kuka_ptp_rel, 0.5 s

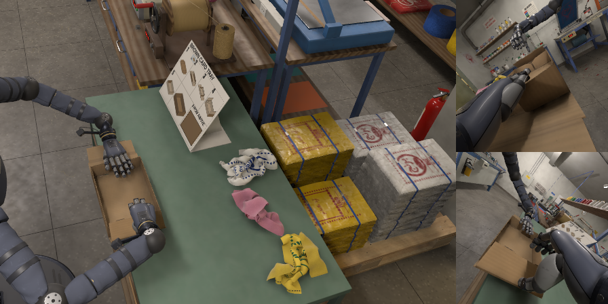R joints 41 54 -45 88 123 -69 -77, 494 -202 967, 1 43 -90, 2 90 43, 65, tips 15 7 124, 21 87 125, 4 87 125, -13 87 122, -28 89 109. L joints 40 45 -66 76 138 -53 -93, 483 132 837, -4 -52 -85, -15 85 -51, 27, tips 51 -105 75, 26 -140 101, 4 -154 102, -18 -145 98, -40 -123 85. Torso joints 750. Base. Camera 313 -1116 2270, 33 62 -72, 93 -36 11

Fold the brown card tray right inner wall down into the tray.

R: PTP_REL {A1 -2.68, A2 -0.88, A3 1.91, A4 -2.44, A5 3.49, A6 -0.67, A7 -4.23}
R: GRIP(96.0)
R: SET_thumb({thumb_x -0.1, thumb_y -17.4, thumb_z -0.2})
R: SET_index({index_x 0.0, index_y 15.9, index_z 0.0})
R: SET_middle({middle_x 0.0, middle_y 17.7, middle_z 0.0})
R: SET_ring({ring_x 1.0, ring_y 14.2, ring_z 0.1})
R: SET_little({little_x 0.0, little_y 12.7, little_z -5.8})
L: PTP_REL {A1 -0.03, A2 0.09, A3 -0.02, A4 0.26, A5 -0.06, A6 0.16, A7 0.09}
L: GRIP(27.6)
L: SET_thumb({thumb_x 2.2, thumb_y 0.8, thumb_z -0.7})
L: SET_little({little_x 0.1, little_y -3.2, little_z -5.0})
